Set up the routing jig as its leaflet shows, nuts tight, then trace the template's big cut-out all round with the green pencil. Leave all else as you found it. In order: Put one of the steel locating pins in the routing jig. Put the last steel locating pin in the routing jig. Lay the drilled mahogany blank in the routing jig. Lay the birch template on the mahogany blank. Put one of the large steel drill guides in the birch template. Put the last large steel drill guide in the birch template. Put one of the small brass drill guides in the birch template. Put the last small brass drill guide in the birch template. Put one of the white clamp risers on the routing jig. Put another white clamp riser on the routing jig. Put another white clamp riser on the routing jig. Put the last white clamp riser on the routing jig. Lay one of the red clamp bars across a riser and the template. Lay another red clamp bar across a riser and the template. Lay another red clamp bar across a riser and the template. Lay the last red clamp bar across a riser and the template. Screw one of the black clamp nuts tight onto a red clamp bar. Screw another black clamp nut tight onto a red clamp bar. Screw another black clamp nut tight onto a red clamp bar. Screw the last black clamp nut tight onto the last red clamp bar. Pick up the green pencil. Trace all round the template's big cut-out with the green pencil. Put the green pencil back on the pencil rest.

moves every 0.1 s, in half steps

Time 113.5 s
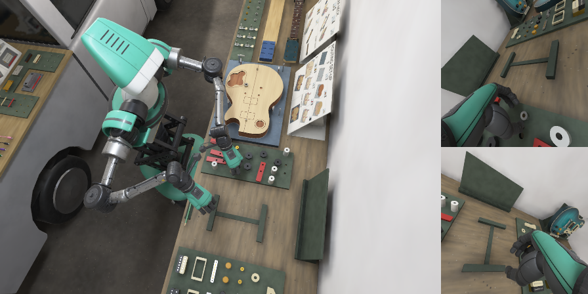C564 R467772322500600501578501438028t515525624i521568625m504569625r488569622l473571609e368751321 L492811371500600501447499585034t515478625i524429625m507429625r490460566l479461560e475759477

L498540501
L498534501
L499526502
L499514502
hold
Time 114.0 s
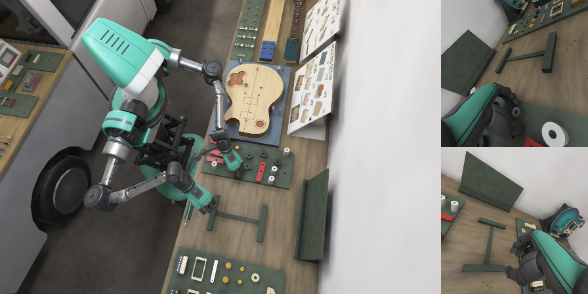C564 R467772322500600501578501438028t515525624i521568625m504569625r488569622l473571609e368751321 L492819371500600501447499585034t515478625i524429625m507429625r490460566l479461560e474763477

hold
hold
L500500500t500493499i500504500m500505500
L501502498
Lt500494500i500504500m500505500
Lt500496500i500504500m500505500
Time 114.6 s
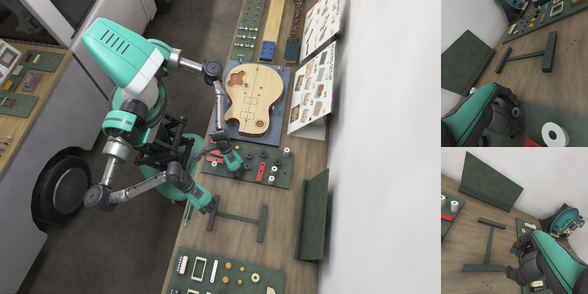C564 R467772322500600501578501438028t515525624i521568625m504569625r488569622l473571609e368751321 L492820371500600501447499585023t515472624i524433625m507434625r490460566l479461560e474763477

Lt500497500i500504500m500505500
Lt500496500i500504500m500505500
Lt500496500i500504500m500502500
Lt500496500i500504500m499500500
Lt500501500i500505500m500499500
